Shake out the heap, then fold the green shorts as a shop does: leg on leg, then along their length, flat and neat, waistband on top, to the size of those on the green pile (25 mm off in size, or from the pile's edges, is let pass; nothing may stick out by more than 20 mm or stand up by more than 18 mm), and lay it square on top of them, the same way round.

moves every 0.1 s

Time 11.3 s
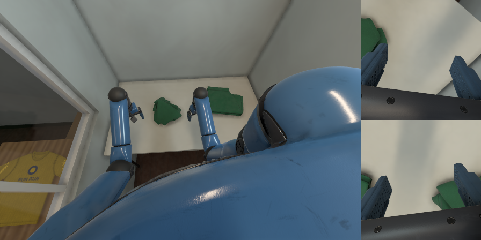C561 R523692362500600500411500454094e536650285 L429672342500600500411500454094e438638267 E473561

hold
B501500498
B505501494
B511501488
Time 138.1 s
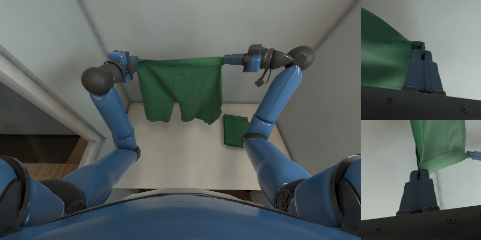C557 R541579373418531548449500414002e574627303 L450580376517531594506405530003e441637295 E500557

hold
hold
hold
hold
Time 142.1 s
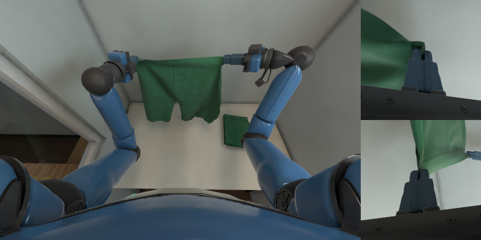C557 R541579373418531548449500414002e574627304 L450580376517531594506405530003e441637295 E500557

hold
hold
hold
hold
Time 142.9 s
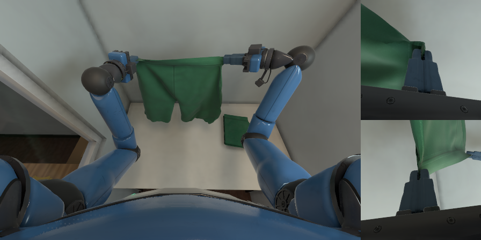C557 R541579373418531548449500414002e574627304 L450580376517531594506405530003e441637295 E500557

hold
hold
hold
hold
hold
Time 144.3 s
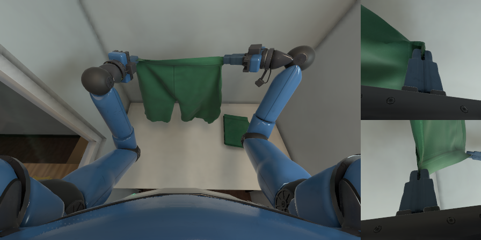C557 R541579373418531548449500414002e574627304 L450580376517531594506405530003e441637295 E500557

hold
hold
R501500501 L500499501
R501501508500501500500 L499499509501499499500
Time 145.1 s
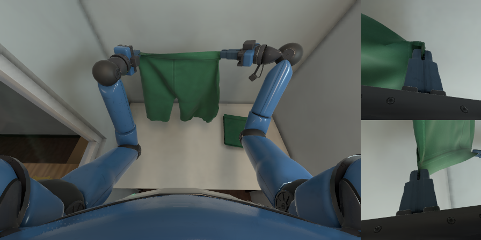C557 R541581389421529555443499418002e571625307 L450581391514527595504404527003e442636297 E500557

R500508542502507502500 L498505543505497500500
R501508542502508501500 L499506541505497499500
R501509542501507501500 L499507541505497499500
R501509545501506501500 L499508545504497499500
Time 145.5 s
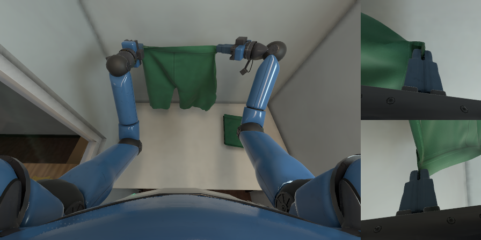C557 R541585408426526562436499424002e569622311 L450584410511521597502402521003e443633301 E500557

R502510548501506500500 L499509549
R501512547500505500500 L500512547502499499500
R501515542500505499500 L499515540502499499500
R501519525500503498500 L499520525501499500500
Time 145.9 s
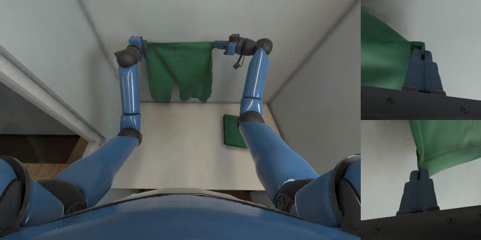C557 R541592427430527566431500428002e567613317 L450591429510520598501402520003e443627307 E500557

R501523507500501496500 L499524507498499500500
R502532491501498493500 L499532490494499500500
R502539480501496491500 L499539479491499501500
R502539476501494491500 L499540475490499501500
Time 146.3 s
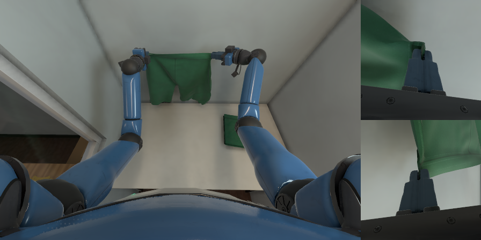C557 R541607423430534563435507424002e566617315 L450606426509530595503405530003e444631304 E500557

R501536474500493491500 L499537474490500501500
R501534472500493490500 L499535472490500501500
R501533470501493490500 L498534470490499500500
R501531467501492490500 L498533467491499500500
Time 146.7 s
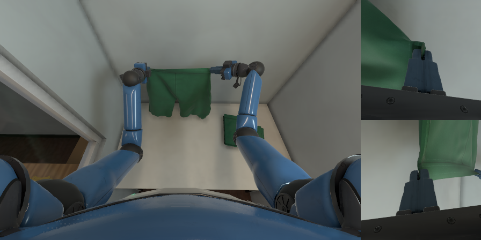C557 R541623411429543556446517418002e566626307 L450622413508544589504410544003e444638294 E500557

R501530465500492490500 L499531465491500501500
R501530465500493491500 L499531465491500501500
R501531466501493492500 L499531466491499500500
R501532467501493492500 L499532468491498500500
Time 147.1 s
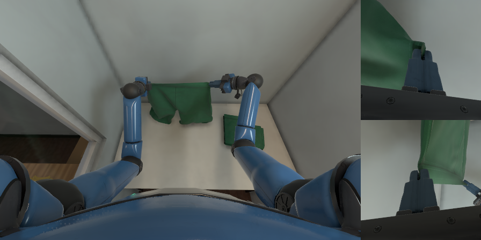C557 R541636396429552548458524413002e564635298 L450636398508556583504417555003e444644283 E500557

R501532468500493492500 L499533468491498501500
R501531469500493492500 L499533468492498501500
R501531468500493492500 L498532468492498500500
R501531467500493492500 L498531467492497500500
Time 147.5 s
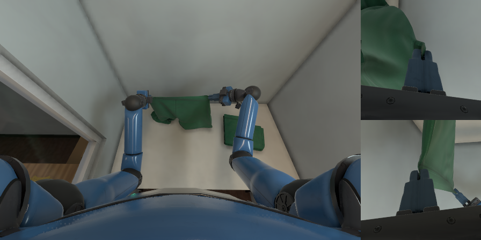C557 R541648384431559542468528409002e562642287 L450648386506564576504423564003e444649271 E500557

R501531467500493492500 L499531467492497500500
R501530467500494492500 L499532467492498500500
R501531468500494492500 L499532467492498501500
R501531468500493492500 L498532467492498501500
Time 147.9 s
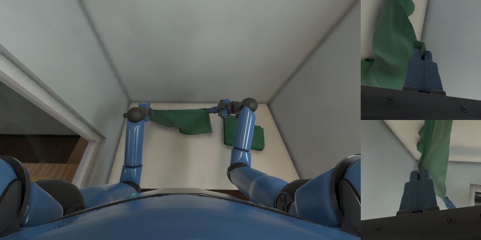C557 R540664369435567535483531407002e559647276 L449664370502574567502433574003e444652259 E500557

R501531468500493492500 L498532467492498500500
R501531468500493492500 L499532467492498500500
R501531468500493492500 L499531467492498501500
R501531468500493492500 L499531467492498501500
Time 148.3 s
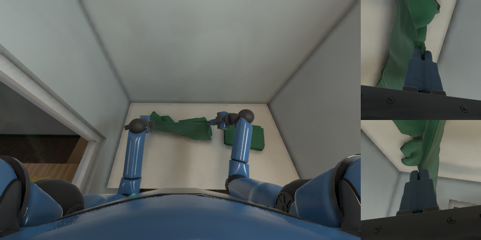C557 R540678355439574528497533406002e556651264 L449678356501581558501442581003e443653247 E500557

R501531467500493492500 L498532467493499500500
R501531468500492491500 L498533468493499500500
R501531469499492491500 L499532468493499500500
R501532469499492491500 L499532468493500500500
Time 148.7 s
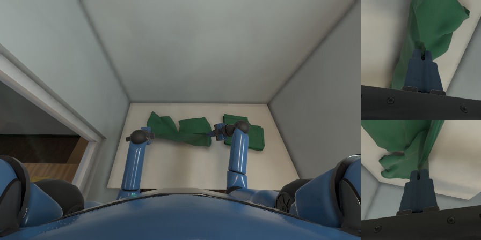C557 R540692341446581521512532406002e553653253 L449692342501587549500451587003e442653236 E500557

R501532468499491491500 L499533468493500500500
R501531468499491491500 L499532467493499500500
R501531469500492491500 L499532467493499501500
R501531468500492491500 L499532467493500501500
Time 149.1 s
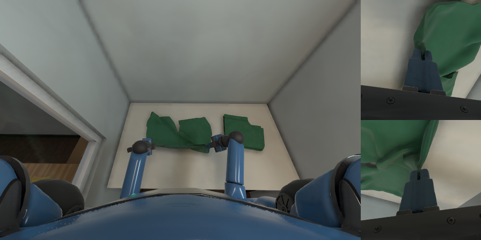C557 R540706327454588514528529408002e550653242 L449706329500592540500460592003e441651227 E500557

R501530468499492491500 L498531467493500500500
R501530468499492491500 L498531466493500500500
R502530467499491491500 L499530466493499500500
R502530467499491492500 L499531466494499500500
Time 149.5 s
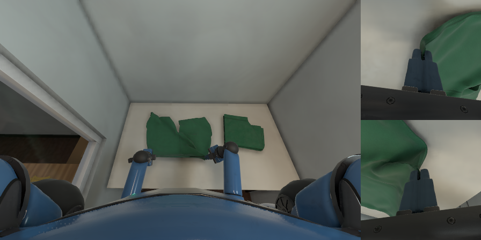C557 R540719313463593507543524413002e549652232 L449720314501595531500469595003e440650219 E500557

R501530467499492492500 L499531465495500500500
R501528465499493492500 L499528464495500500500
R501524464499493493500 L499524463495500501500
R501519462499494493500 L499520460495500501500
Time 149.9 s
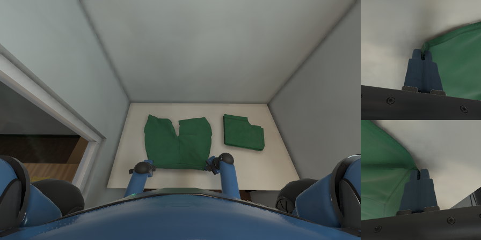C557 R540730300471596503553518417002e548650222 L449730301500597525500475597003e439647212 E500557

R501514461499495493500 L499515459494499500500
R501509466500496495500 L499510465495499500500
R501505474500497496500 L499506474496500500500
R501502486 L499503485
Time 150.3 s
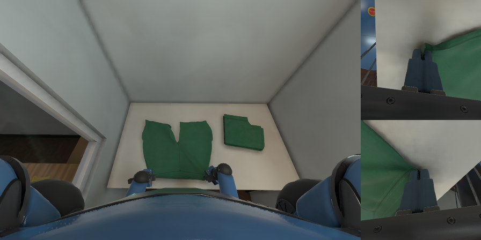C557 R540734286478598501559514421003e549647212 L449735287500598518500482598003e436644205 E500557

L499501494
hold
hold
hold
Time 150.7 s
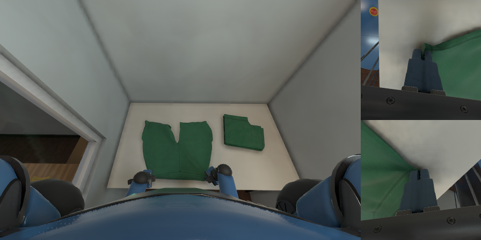C557 R540735285479598500560513421003e549647210 L449735286501598518500482598003e436643204 E500557

R499500498 L498500498
R497501498 L496501498
R495501498 L495501498
R494501498 L495501498
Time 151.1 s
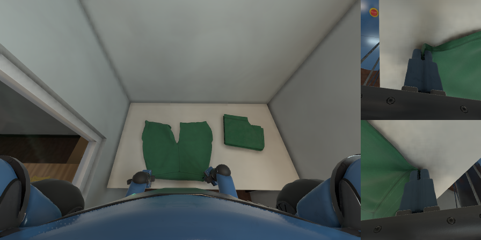C557 R538735285479598500560513421003e551647211 L448735286501598518500482598003e437643204 E500557

R493501498 L494501497
R492501498 L494501497
R494500498 L495501498
R496500498 L496501498
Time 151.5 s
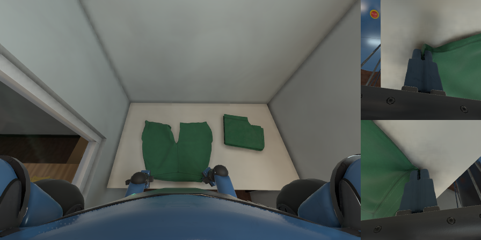C557 R535735284479598500560513421002e553646210 L445736285501598518500482598003e440643203 E500557

R497500499
L499500499
hold
hold
R500501500500500500509
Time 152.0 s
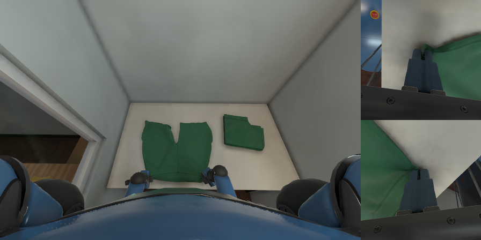C557 R535735284479598500560513421002e554646210 L445736285500598518500482598003e440643203 E500557

hold
hold
hold
R500500500500500500512
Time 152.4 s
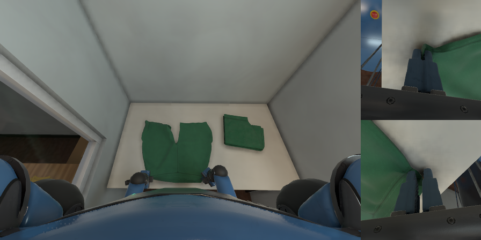C557 R535736284479598500560513421018e554646210 L445736285500598518500482598003e440643203 E500557

hold
hold
hold
R502497500500500500505
R507493500
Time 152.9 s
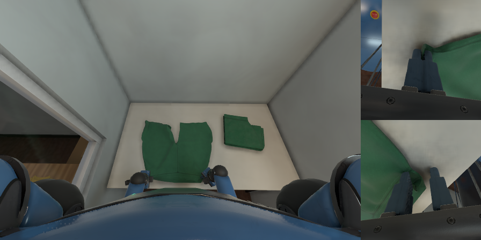C557 R535735284479598500560513421028e554646210 L445736285500598518500482598003e440643203 E500557

R514487501500500500509
R520479503
R523471507499500499510
R523465510
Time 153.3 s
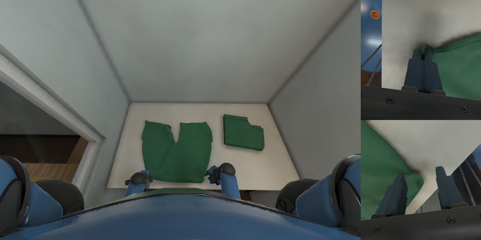C557 R544726285479598500560513421047e547646209 L445736285500598518500482598003e440643203 E500557

R517471509500500500500
R508487505
hold
hold
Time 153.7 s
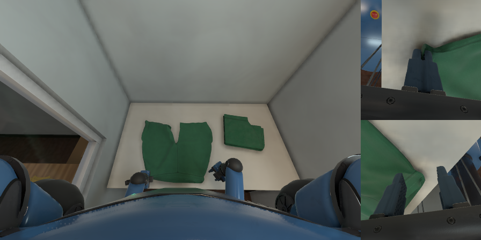C557 R548719288479598500560513421047e543646211 L445736285500598518500482598003e440643203 E500557

hold
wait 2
R500500501
hold
hold
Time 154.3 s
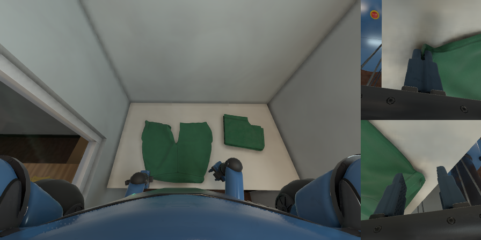C557 R548719288479598500560513421047e544647211 L445736285500598518500482598003e440643203 E500557

hold
R504497505500504500500
R509494511500508500503
R513490518499511500500
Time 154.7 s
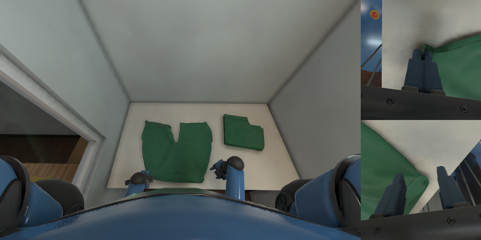C557 R551717291479598502553513416048e543647213 L445736285500598518500482598003e440643203 E500557

R517488522499515501505
R519488523499516501500
R519488523499516501500
R519488523499516500500
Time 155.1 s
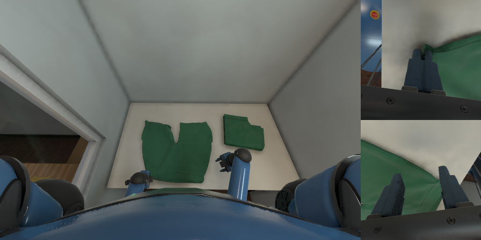C557 R559711302478598505530512405052e543650223 L445736285500598518500482598003e440643203 E500557

R519488522499516500504
R519488522499517501500
R518488522499517501500
R518489521499516500500
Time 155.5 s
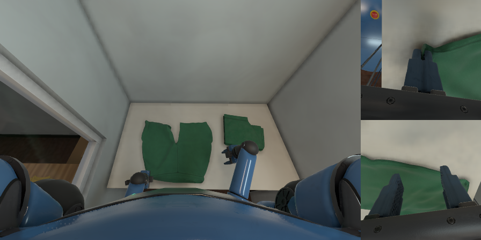C557 R568706312479597509505511401056e545652233 L445736285500598518500482598003e440643203 E500557

R519489520499516500504
R519489520499516501500
R519489519499516501500
R520490518499516500500
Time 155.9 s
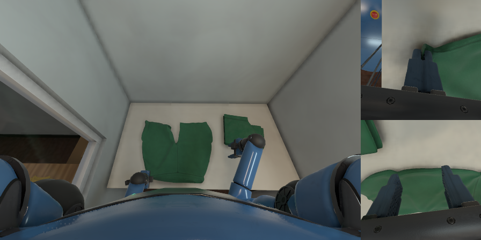C557 R576701321481597513480509402060e549653242 L445736285500598518500482598003e440643203 E500557

R520490518500516500504
R519490517500516500500
R519490516499516501500
R519490515499517501500
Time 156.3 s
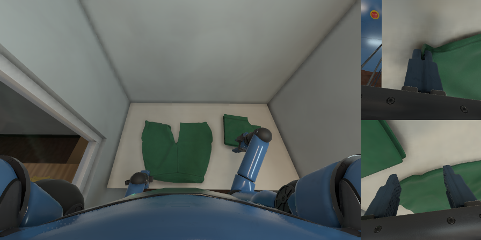C557 R585697328484597516456508411064e554653250 L445736285500598518500482598003e440643203 E500557

R520491515499517500500
R520492514499516500500
R519491514499516501504
R519491514499516501500
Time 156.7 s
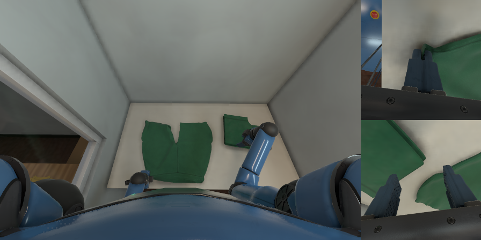C557 R594693335487597518434505425064e559652257 L445736285500598518500482598003e440643203 E500557

R519491514500516500500
R519491514500516500500
R519491513499516500500
R519492513499516501500
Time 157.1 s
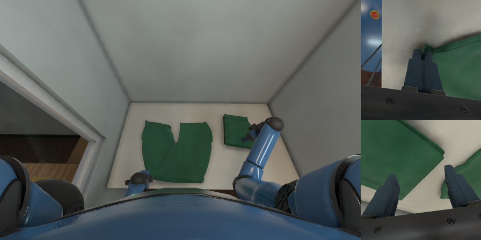C557 R603689341491598520417504444068e564650264 L445736285500598518500482598003e440643203 E500557

R519492513499516501500
R519492513499516500500
R519492512499517500503
R519492511500517500500
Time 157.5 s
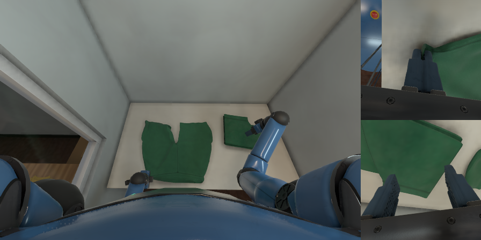C557 R611686346496598520406503467070e569648270 L445736285500598518500482598003e440643203 E500557

R518493511500516501500
R518493511499516501494
R519493511499516500500
R519493511499516500500
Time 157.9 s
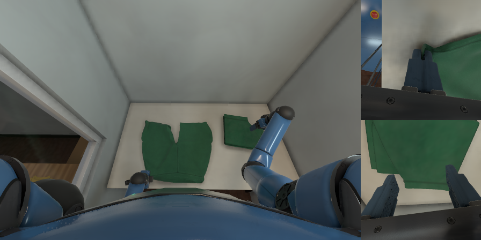C557 R620683352500598520400501491071e574644276 L445736285500598518500482598003e440643203 E500557

R518493510499516501504
R518493509500516501514
R518493509500516500500
R518494508499516500500
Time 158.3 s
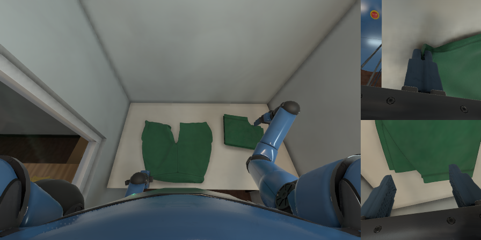C557 R628680356503598518401500517080e579640282 L445736285500598518500482598003e440643203 E500557

R518494508499516500486
R515495506499513500500
R510497504500509500500
R505498502500505500500
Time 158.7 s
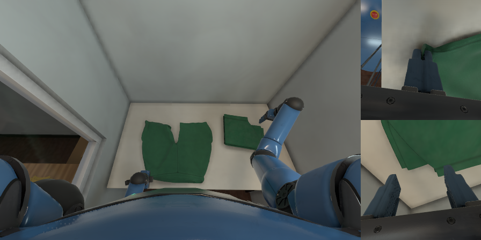C557 R634679358506598517406500534066e582637286 L445736285500598518500482598003e440643203 E500557

hold
hold
hold
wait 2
L501500500
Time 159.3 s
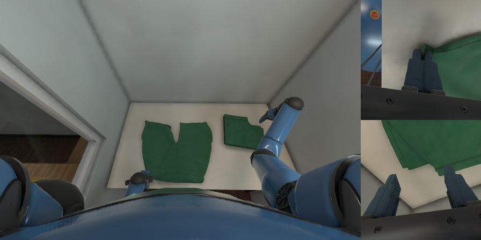C557 R634679358506598516406500534066e583636286 L445736285500598518500482598003e440643203 E500557

L502500500 B500501502
L504500501500501500500 B501502505
L506500501500502500500 B501503507
L508500502499502500500 B501505509
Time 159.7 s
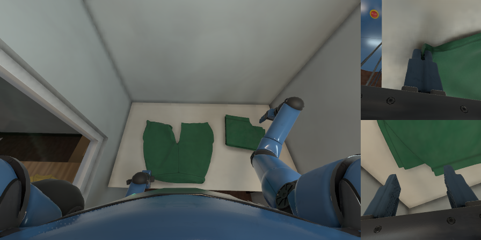C557 R634679358506598516406500534066e583636286 L447735286500598518502482598003e438643204 E500557

L510500502499502500500 B502506512
L512500502500503500500 B502506514
L514501503500504500500 B502507515
L516500503500504500500 B502508517
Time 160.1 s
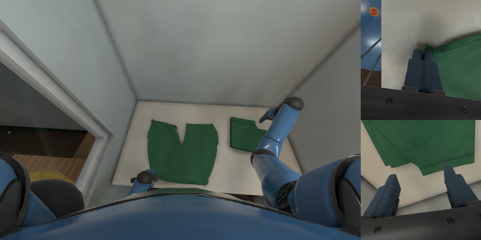C557 R634679358506598516406500534066e583636286 L453736287501598518507482598003e432644207 E500557

L517500502500504499500 B503509519
L518500502499504499500 B503509520
L519500503499504500500 B503510520
L520500503500504500500 B503510522
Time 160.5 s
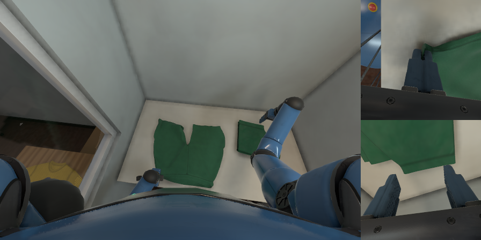C557 R634679358506598516406500534066e584636285 L462736288502598518513482598003e427646212 E500557

L521500502500505499500 B503511523
L521500501499505499500 B503511523
L521500501500505500500 B503511522
L521500500500505500500 B503510522
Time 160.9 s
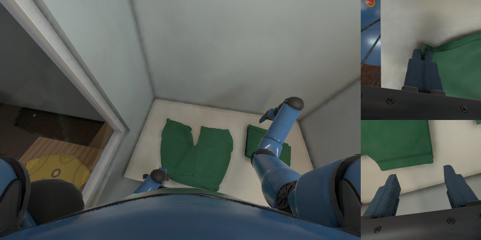C557 R634679358506598516406500534066e583636286 L470736289503598518519482597003e424647219 E500557

L521500500499504500500 B503510522
L520500500499504500500 B503510522
L519500500500504500500 B503510521
L518500499500504499500 B503509519
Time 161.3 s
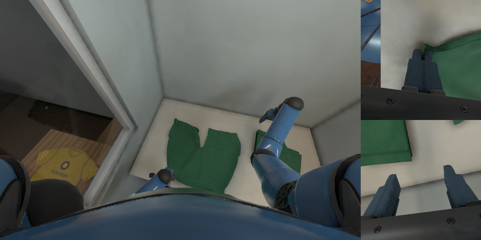C557 R634679358506598516406500534066e584636285 L480736289504598517526482595003e425649226 E500557

L516500499499504499500 B503508518
L515500499499503500500 B502508517
L514500498500503500500 B502507515
L512500498500503500500 B502506513
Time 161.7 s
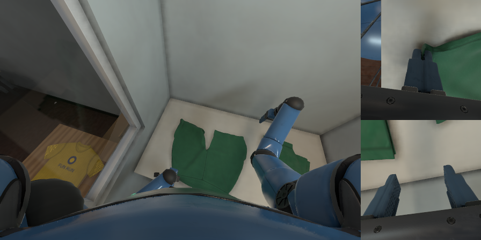C557 R634679358506598516406500534066e583636286 L487736288506598517531482594003e426650230 E500557

L510500499500502500500 B502505511
L508500499500502500500 B501504508
L505500499 B501503506
L503499500499501500500 B501502504
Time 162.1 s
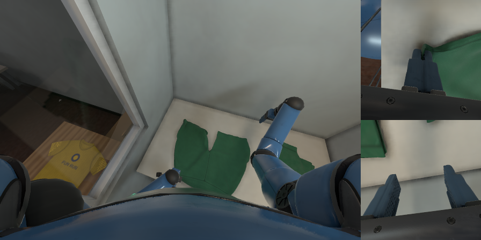C557 R634679358506598516406500534066e583636286 L490736288506598517533482593003e427651231 E500557

L502499500
L501500500
hold
hold
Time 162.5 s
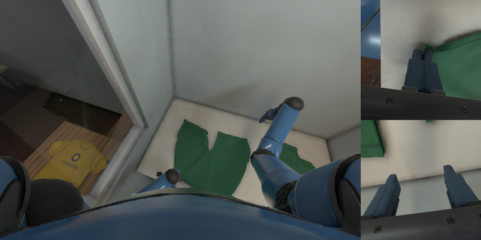C557 R634679358506598516406500534066e583636286 L490736288506599516533483593003e427651232 E500557

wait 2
R500500500
R500502500 L500499500
R500505500e500506500 Le498505499
R500508500e500510500 Le497509498
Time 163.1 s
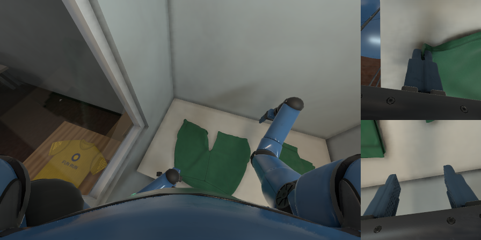C557 R634679358506598516406500534066e583636286 L490735288506598516533483593003e427651232 E500557

R500510500e500512500 Le497511498
R500511500e500513500 Le497512498
R500514500e500515500 Le497514498
R500516500e500517500 Le497515498
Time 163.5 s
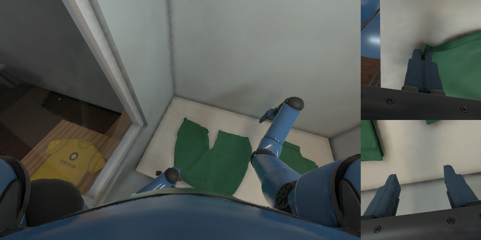C557 R634679358506598516406500534066e583636286 L490729288506598516533483593003e426650230 E500557

R500518500e500518500 Le497517498
R500519500e500520500 L500499500e497518498
R500520500e500520500 Le498519498
R500520500e500520500 Le498519499
